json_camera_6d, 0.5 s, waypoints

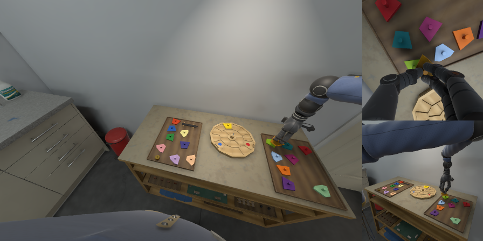R 609 113 750, 1 71 70, -67 52 -52, 0, tips 0 -10 176, 15 10 178, -15 7 177. Base. Camera 707, -1 -71 -70
{"arm": {"position": [0.609, 0.113, 0.750], "rotation": [0.740, 0.466, -0.486, -0.673, 0.522, -0.524], "gripper": 0.000, "thumb": [0.000, -0.010, 0.176], "index": [0.015, 0.010, 0.178], "middle": [-0.015, 0.007, 0.177]}, "base": [0.000, 0.000, 0.000]}

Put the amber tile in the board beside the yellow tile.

{"arm": {"position": [0.466, 0.027, 0.842], "rotation": [0.957, 0.199, -0.212, -0.291, 0.679, -0.674], "gripper": 0.000, "thumb": [0.000, -0.007, 0.174], "index": [0.015, 0.006, 0.177], "middle": [-0.015, 0.005, 0.177]}, "base": [0.000, 0.000, 0.000]}
